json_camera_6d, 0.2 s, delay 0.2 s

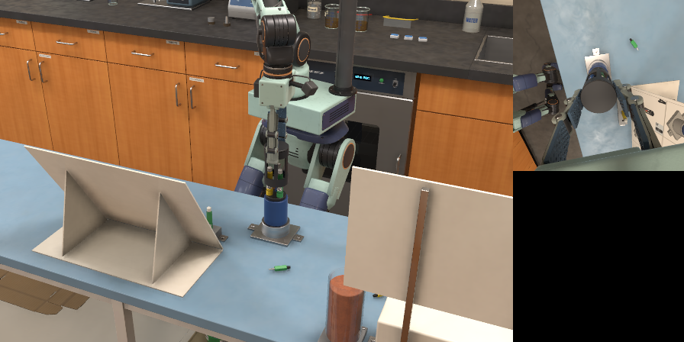R 47 -52 1470, 0 88 48, -29 46 -84, 56. Camera 1691, -1 -88 -48
{"arm": {"position": [0.047, -0.052, 1.470], "rotation": [0.957, 0.136, -0.256, -0.290, 0.456, -0.841], "gripper": 0.056}}

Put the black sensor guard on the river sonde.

{"arm": {"position": [0.047, -0.042, 1.475], "rotation": [0.957, 0.135, -0.257, -0.290, 0.456, -0.841], "gripper": 0.046}}
